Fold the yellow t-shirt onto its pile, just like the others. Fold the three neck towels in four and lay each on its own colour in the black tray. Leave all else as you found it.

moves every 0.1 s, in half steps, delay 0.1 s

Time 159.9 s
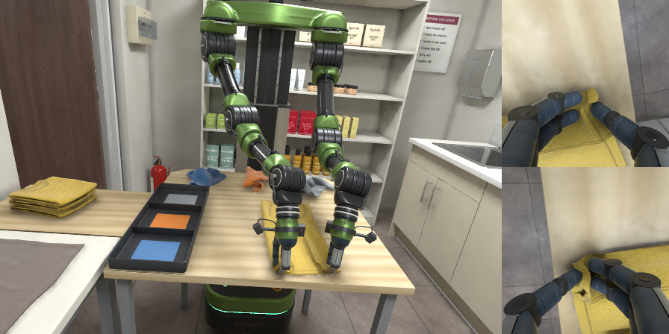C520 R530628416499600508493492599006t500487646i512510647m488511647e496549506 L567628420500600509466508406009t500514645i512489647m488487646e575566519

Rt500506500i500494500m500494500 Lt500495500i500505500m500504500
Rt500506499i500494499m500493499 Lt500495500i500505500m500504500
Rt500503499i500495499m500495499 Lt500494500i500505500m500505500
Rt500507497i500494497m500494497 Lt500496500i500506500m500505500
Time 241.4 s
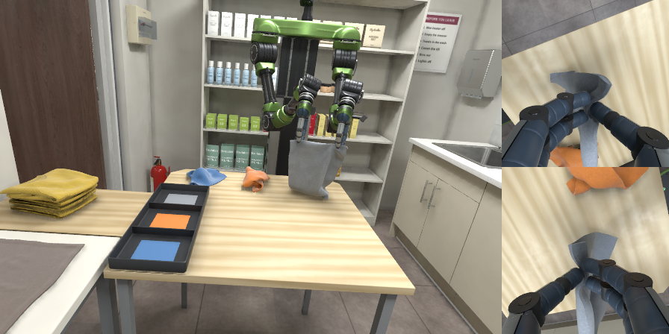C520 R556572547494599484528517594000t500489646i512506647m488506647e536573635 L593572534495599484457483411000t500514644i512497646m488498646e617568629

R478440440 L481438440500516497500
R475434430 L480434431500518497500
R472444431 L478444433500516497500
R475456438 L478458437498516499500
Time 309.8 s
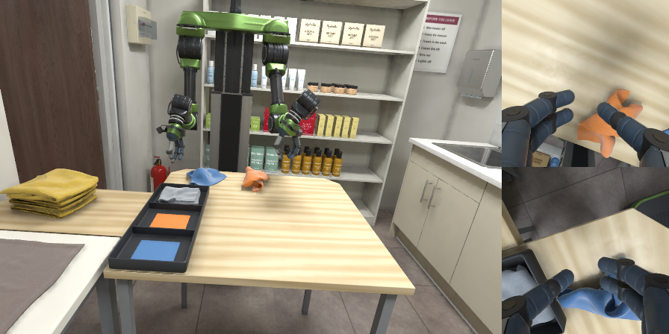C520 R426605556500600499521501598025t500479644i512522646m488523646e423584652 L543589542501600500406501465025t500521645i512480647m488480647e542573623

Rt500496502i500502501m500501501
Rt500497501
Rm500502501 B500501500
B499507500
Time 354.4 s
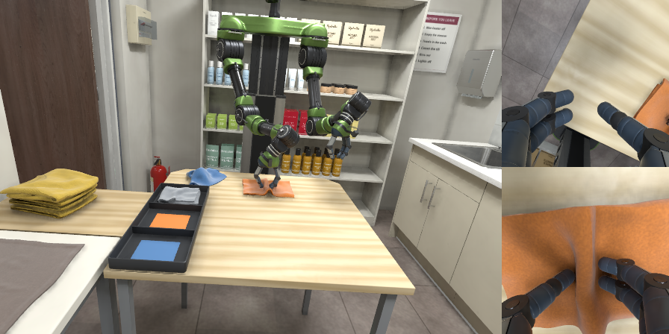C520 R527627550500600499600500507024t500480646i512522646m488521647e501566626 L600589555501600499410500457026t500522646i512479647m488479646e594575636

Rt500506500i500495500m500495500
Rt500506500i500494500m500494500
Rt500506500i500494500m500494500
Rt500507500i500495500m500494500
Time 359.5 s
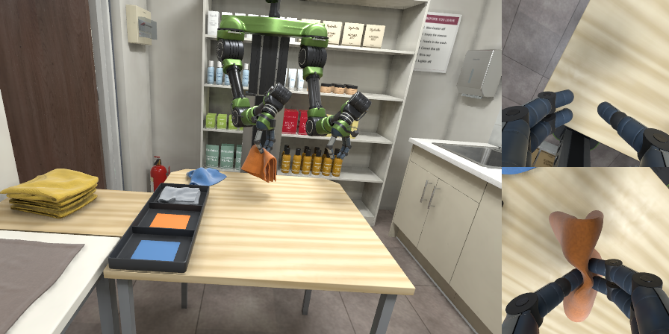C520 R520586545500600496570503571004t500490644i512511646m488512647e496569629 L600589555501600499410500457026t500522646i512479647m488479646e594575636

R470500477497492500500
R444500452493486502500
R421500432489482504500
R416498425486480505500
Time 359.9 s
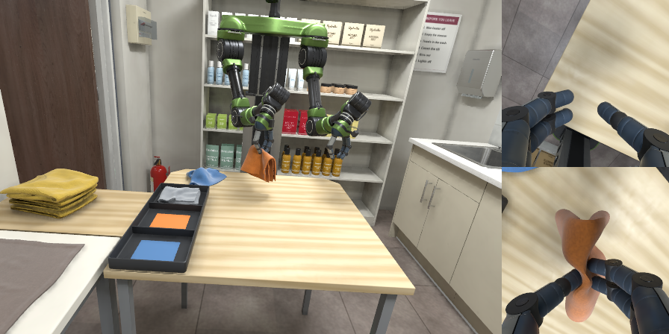C520 R517586542499600495568504573004t500490644i512511646m488512647e495569628 L600589555501600499410500457026t500522646i512479647m488479646e594575636

R416496423485478503500
R419494422485478503500
R420496423485478503500
R419498425484480505500
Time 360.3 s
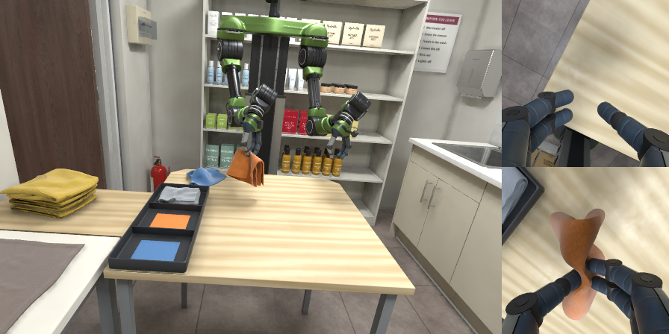C520 R504586530498599488560511579003t500490644i512510645m488512647e490568625 L600589555501600499410500457026t500522646i512479647m488479646e594575636

R419498425484478505500
R415498424484478505500
R415496424484478505500
R413496426485480503500
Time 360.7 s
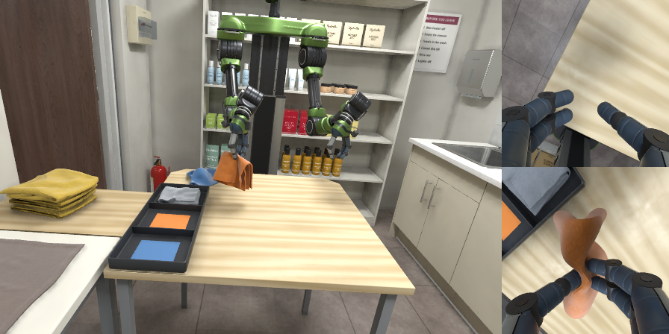C520 R492586517497598480550518585003t500490644i512510645m488512647e484567621 L600589555501600499410500457026t500522646i512479647m488479646e594575636

R412498424485480503500
R409498422485480503500
R407498421484478505500
R407496421484478505500
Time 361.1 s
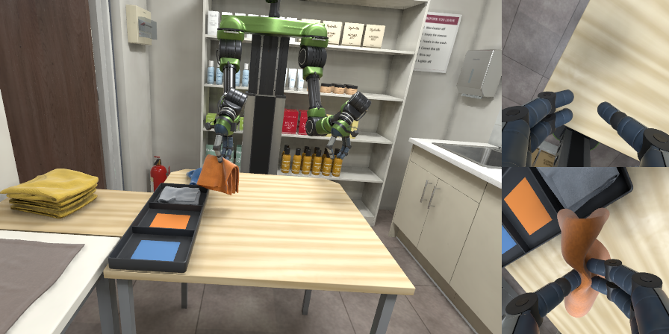C520 R478586505498596473540526588003t500490644i512510645m488512647e478564617 L600589555501600499410500457026t500522646i512479647m488479646e594575636

R407496424484478505500
R414498428485480503500
R438498450488486503500
hold
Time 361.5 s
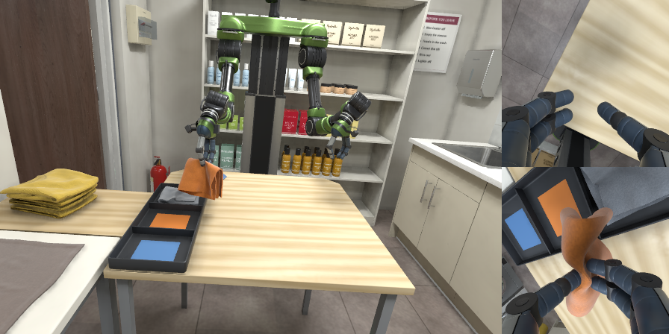C520 R464586492499594466529533590003t500490644i512510645m488512647e471560611 L600589555501600499410500457026t500522646i512479647m488479646e594575636

R486498492
hold
hold
hold
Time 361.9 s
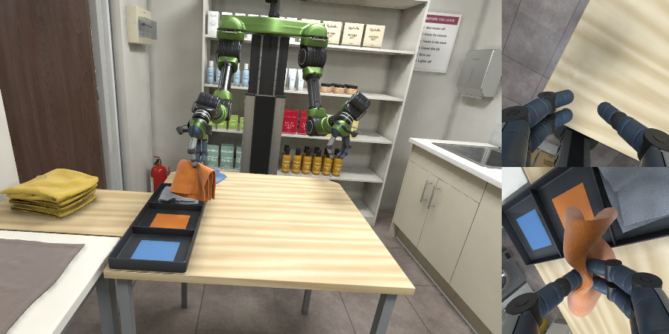C520 R460585488500593462526536590003t500490644i512510645m488512647e469558610 L600589555501600499410500457026t500522646i512479647m488479646e594575636

hold
B502499500
B509497500
R499498502 B518495500
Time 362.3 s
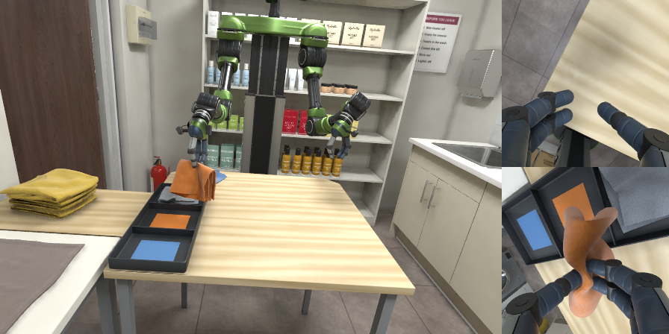C520 R460585488500593462526536589003t500490644i512510645m488512647e469558610 L600589555501600499410500457026t500522646i512479647m488479646e594575636

B527492500
B536489500
B543487501
B547485501
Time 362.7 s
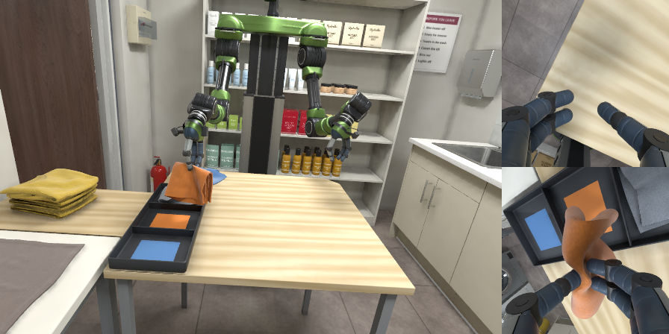C520 R457585478500593462526537589003t500490644i512510645m488512647e465558599 L597589545500600499410500457026t500522646i512479647m488479646e591575625

B550484500
B551484500
B550485500
B547485500
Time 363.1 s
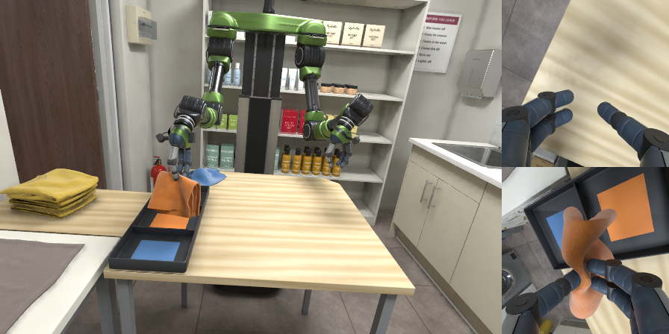C520 R450586456500593462526536590003t500490644i512510645m488512647e459558578 L590589524501600499410500457026t500522646i512479647m488479646e585575604

B543487500
B537489501
B529491501
B520493500
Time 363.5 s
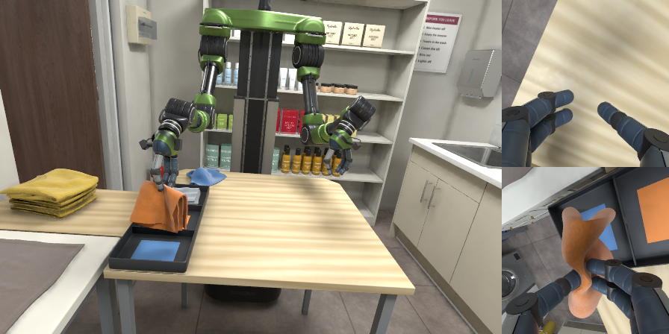C520 R445586437500593463526536590003t500490644i512510645m488512647e454558560 L585589505501600500410501457026t500522646i512479647m488479646e579575586

B511497500
hold
hold
hold
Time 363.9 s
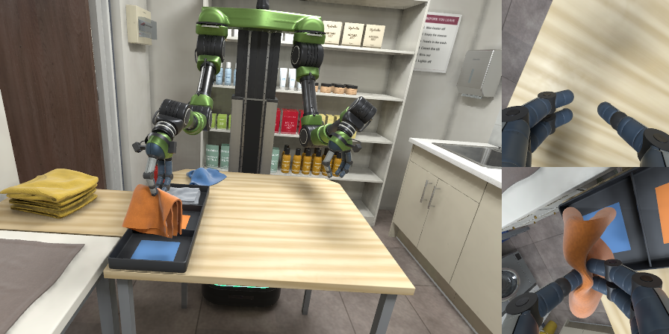C520 R443586432500593462526536590003t500490644i512510645m488512647e452559554 L583589500501600500410501457026t500522646i512479647m488479646e577575581

hold
hold
hold
hold
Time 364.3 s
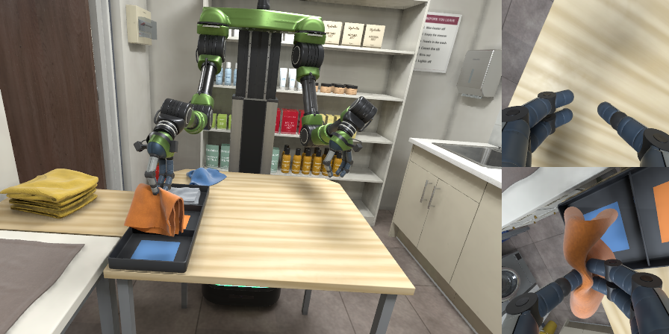C520 R444586432500593462525536590003t500490644i512510645m488512647e452558554 L584589500501600499410500457026t500522646i512479647m488479646e577575581

hold
hold
hold
hold
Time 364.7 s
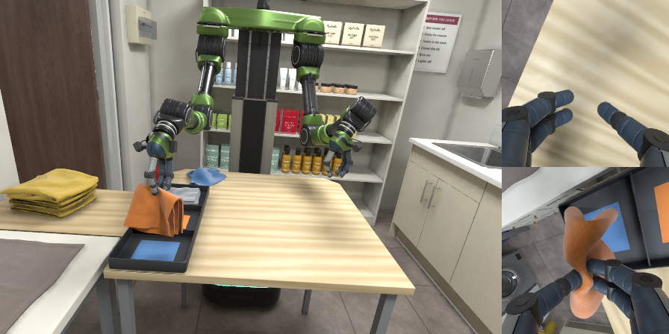C520 R444585432500593462525536590003t500490644i512510645m488512647e452558554 L583589500501600499410500457026t500522646i512479647m488479646e577575581

hold
hold
hold
hold
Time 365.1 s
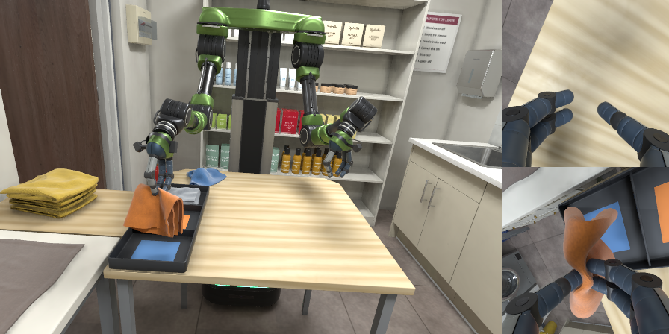C520 R444586432500593462525536590003t500490644i512510645m488512647e452558554 L583589500501600499410500457026t500522646i512479647m488479646e577575581

hold
R502516504497498500500
R502536504
R504552505494498501500
R504556505494498501500
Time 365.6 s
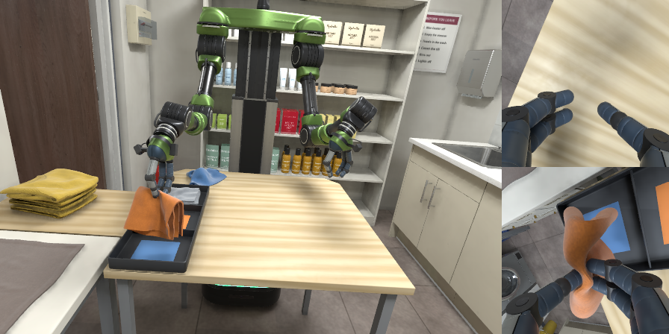C520 R444589432500592462525537589003t500490644i512510645m488512647e452559555 L583589500501600499410500457026t500522646i512479647m488479646e577575581

R505556506492498501500
R503552510
R502542527492498501500
R501530544
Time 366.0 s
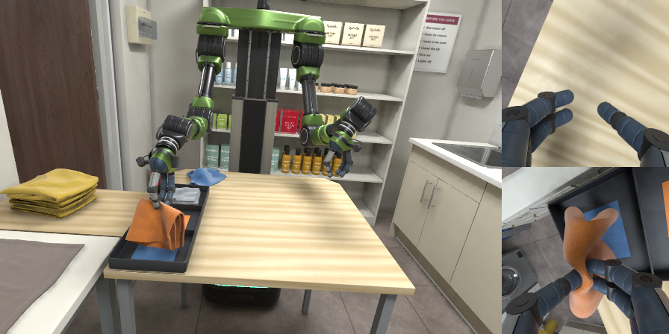C520 R444597433500591459524540588003t500490644i512510645m488512647e452562558 L583589500501600499410500457026t500522646i512479647m488479646e577575581

R500520558493498500500
R501512564493500500500
R502510567493500500500
R503510568493500500500i500484493
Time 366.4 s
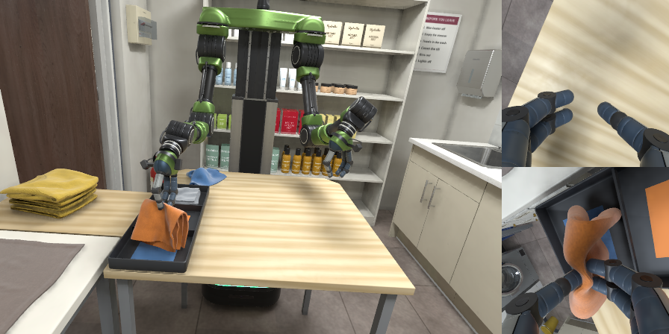C520 R445601441500589455524544587003t500490644i512509645m488512647e453568566 L583589500501600499410500457026t500522646i512479647m488479646e577575581

R502516567493500500500
R498522564492500501500
R497526563492500501500
R497530563492500501500
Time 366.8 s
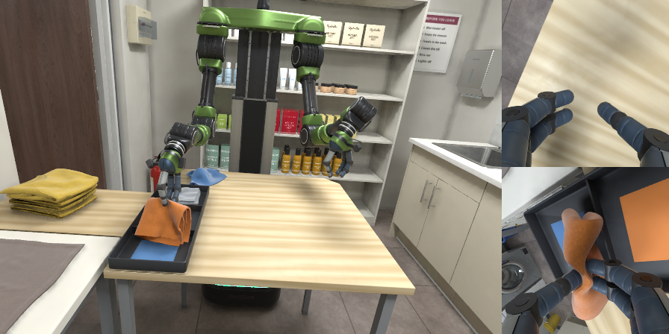C520 R445604451500587451524547585003t500490644i512509645m488512646e453575578 L583589500501600499410500457026t500522646i512479647m488479646e577575581

R498530562492500501500
R498528562493500500500
R499526557493500500500
R499524557
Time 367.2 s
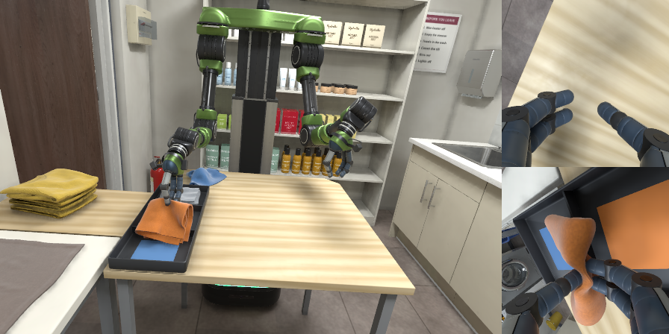C520 R444608460500585448524551583003t500490644i512509645m488512646e453580589 L583589500501600499410500457026t500522646i512479647m488479646e577575581

R498522554494498501500
R498520554
R497520553494500501500
R497518550
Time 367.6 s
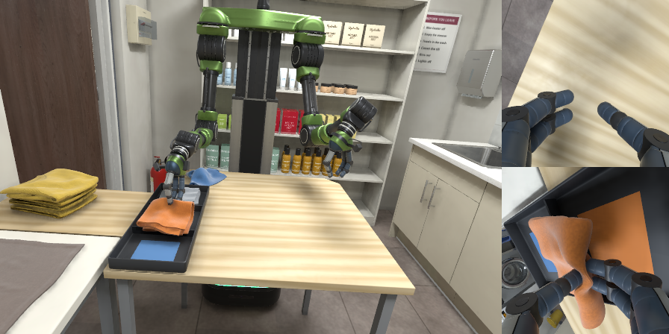C520 R444612468500584446523553582003t500490644i512509645m488512646e454582598 L583589500501600499410500457026t500522646i512479647m488479646e577575581

R499514537
hold
R500502510
hold
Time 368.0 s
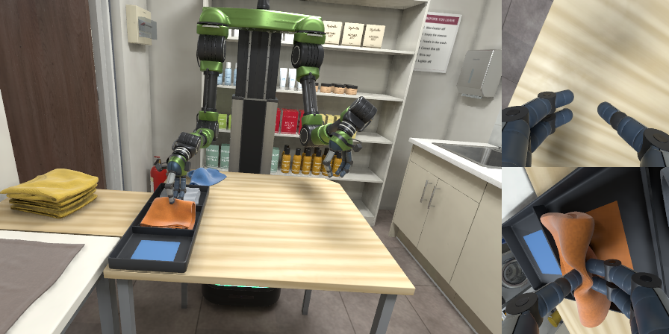C520 R444614474500583444524554581003t500490644i512509645m488512646e454584605 L583589500501600499410500457026t500522646i512479647m488479646e577575580

hold
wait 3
R500502510498500499500
R498504519497500500500
R499506524
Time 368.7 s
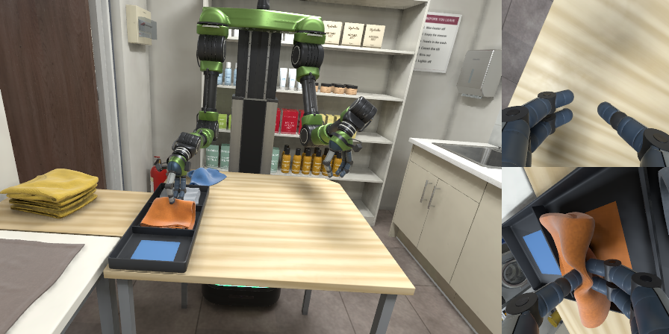C520 R444614474500583444524554581003t500490644i512509645m488512646e454584606 L583589500501600499410500457026t500522646i512479647m488479646e577575580

R499506527497500500500
R499508527
R500506526497500500500
R500506520
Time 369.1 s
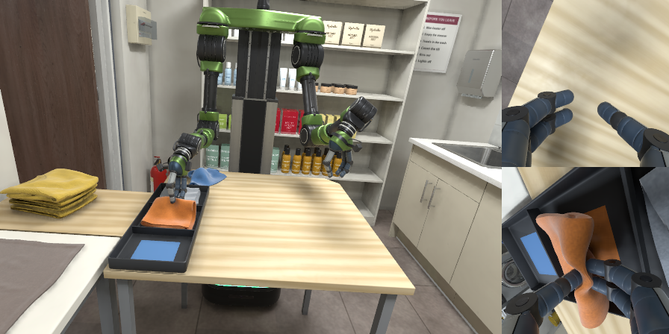C520 R444615478500582443524555580003t500490644i512509645m488511646e454584610 L583589500501600499410500457026t500522646i512479647m488479646e577575580

hold
hold
hold
hold
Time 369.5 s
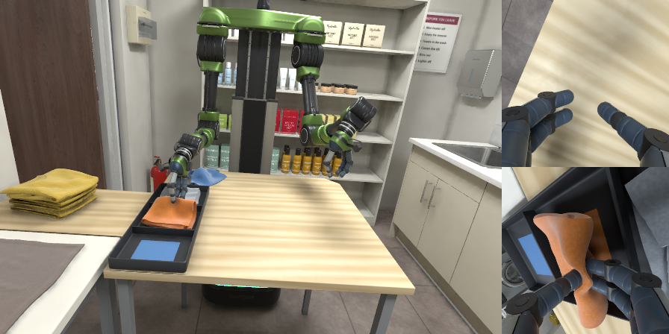C520 R444616480500582443524556580003t500490644i512509645m488511646e455584612 L583589500501600499410500457026t500522646i512479647m488479646e577575580

R496500499
R491504495
R489506491
R489508491
R492506494
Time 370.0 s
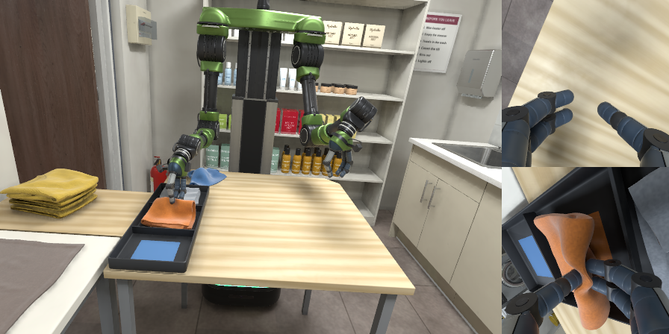C520 R443617479500582443524556580003t500490644i512509645m488511646e455584611 L583589500501600499410500457026t500522646i512479647m488479646e577575580

hold
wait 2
R499496504m500480491
R499492504t500513493i500492497m500488495
R499488504t500495499i500507501m500504499
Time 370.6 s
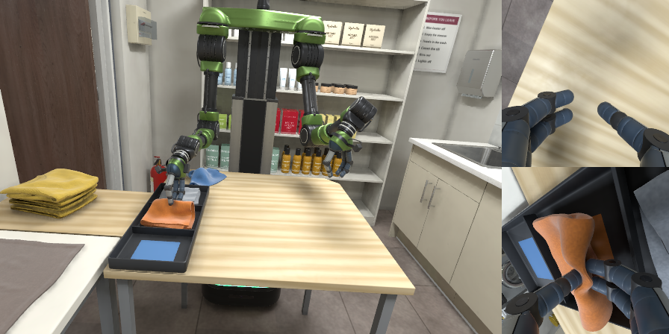C520 R442618478500582443524556580003t500490644i512509645m488511646e454584610 L583589500501600499410500457026t500522646i512479647m488479646e577575580

R499486504t500483501i500518502m500515500
R500486503t500482501i500519502m500517500
R502488504501500498500t500485501i500515501
R501488506513500500500t500494500i500506500m500506500
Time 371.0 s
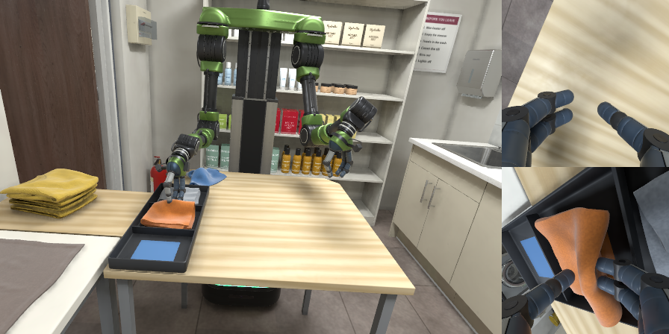C520 R442616479500582443524556580029t500476645i512523647m488523646e454584611 L583589500501600499410500457026t500522646i512479647m488479646e577575580

R500488510527502498500t500499500i500501500m500501500
R500488513537502498500
R499490517542504497500
R501490518544504499500
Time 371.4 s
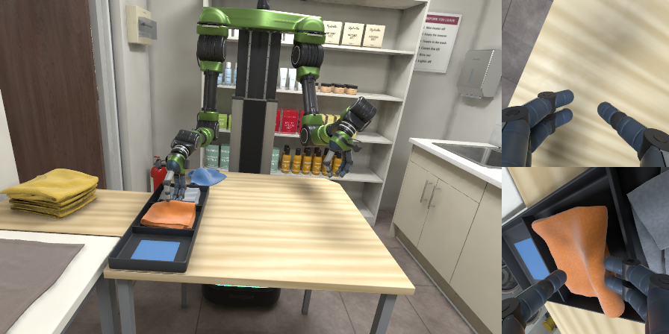C520 R442615480500588452525547585041t500471645i512528647m488529646e454584608 L583589500501600499410500457026t500522646i512479647m488479646e577575580

R501490518544504499500
R501492516533502500500
hold
hold
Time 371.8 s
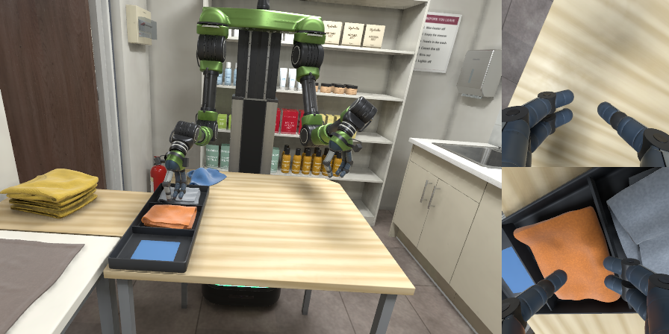C520 R442614483500596472527527593040t500471645i512528647m488528646e454583599 L583589500501600499410500457026t500522646i512479647m488479646e577575580

hold
hold
hold
R501468506
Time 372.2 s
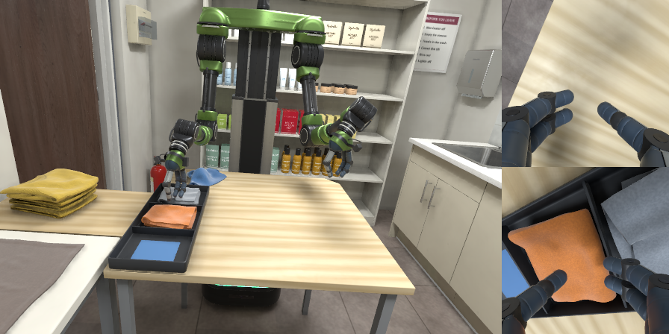C520 R442613483500597476527524593040t500471645i512528647m488528646e454582598 L583589500501600499410500457026t500522646i512479647m488479646e577575581

R504438511501502498500
R509406517507504498500
R514394521514508498500
R512416517514506498500
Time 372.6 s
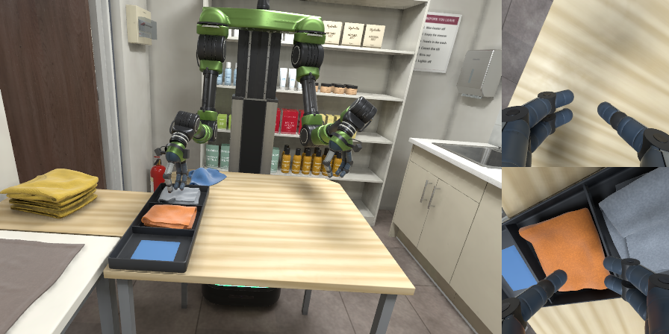C520 R443604485500597477528522593040t500471645i512528647m488528646e454582597 L583589500501600499410500457026t500522646i512479647m488479646e577575581

R509450512
R505478506506502499500
hold
hold
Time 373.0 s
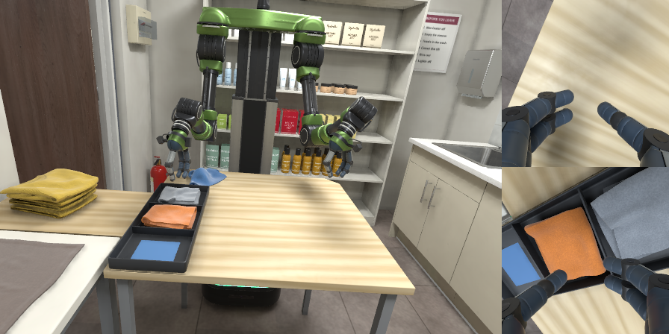C520 R444596487500598482530517594040t500471645i512528647m488528646e454581592 L583589500501600499410500457026t500522646i512479647m488479646e577575580

hold
R509496525503502500500t500504500i500496500m500496500 L462510514500496500500
R519494547506504499500i500495500m500495500 L422524523500492500500
R529492568506506499500t500504500i500495500 L392534533500488500500
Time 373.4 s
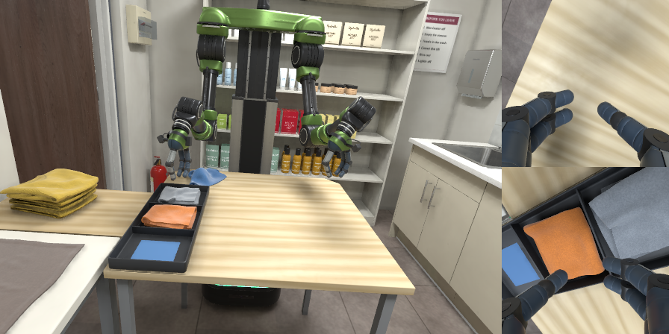C520 R445596488500599483531516594036t500473645i512526647m488526646e454581592 L581590501501600500410500456026t500522646i512479647m488479646e577576581

R533492576507508500500t500504500i500495500m500495500 L380534534500488500500
R533494578508508499500t500502500i500498500m500498500 L378532537499486502500
R530496579508508499500t500509497i500492498m500493498 L375530540499486502500
R531498577508508499500t500502500i500497500m500498500 L374530542499486502500
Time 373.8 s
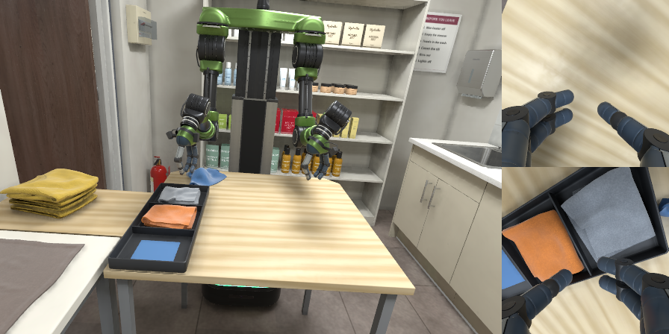C520 R450595499500599487535513593027t500477645i512521647m488522646e455582598 L563595506501600500413501450026t500522646i512479647m488479646e570580589

R533496578508508499500t500507498i500493498m500494498 L374530542499488502500
R533496578508508499500t500497502i500503501m500501501 L373532541499488502500
R533494581508508499500m500502501 L374532539499486502500
R533492581510508500500i500504501 L376534543499486502500
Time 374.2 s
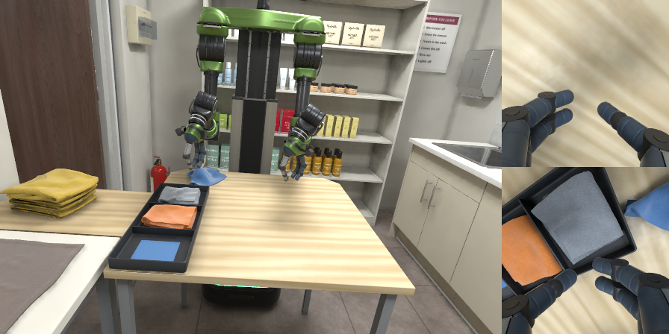C520 R455594511500600491539509592020t500481645i512518646m488518646e456584606 L543600511501600500417500444026t500522646i512479647m488479646e564582598

R535492580510508500500 L379534546500486503500
R535494580510508500500 L379536546500488503500
R535494580508508499500 L379534543500488503500
R535494580508508499500 L378534540500486500500
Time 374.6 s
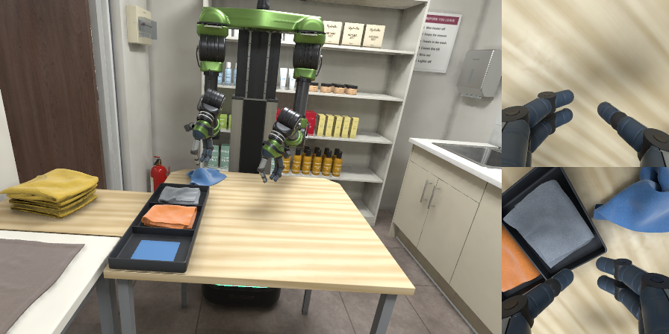C520 R460593524499600495543505590025t500478646i512520647m488520646e456585613 L524606518500600500422500438026t500522646i512479647m488479646e561583605

R530490576508508499500 L385534538500486500500
R522492557 L417526529
L453514519
R506498515
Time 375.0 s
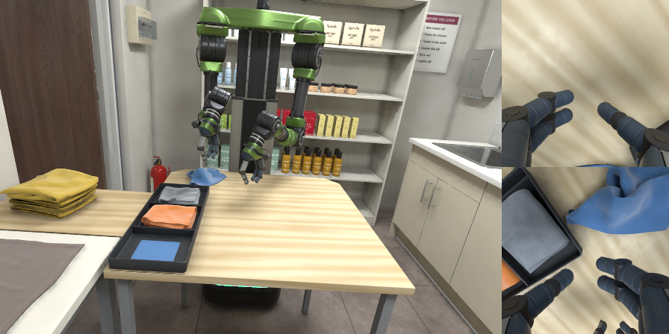C520 R464592534499600499546501589025t500478646i512520647m488520646e455585620 L508611523501600500426501433026t500522646i512479647m488479646e559584607

hold
L499500502499500502500
hold
hold
L502498501
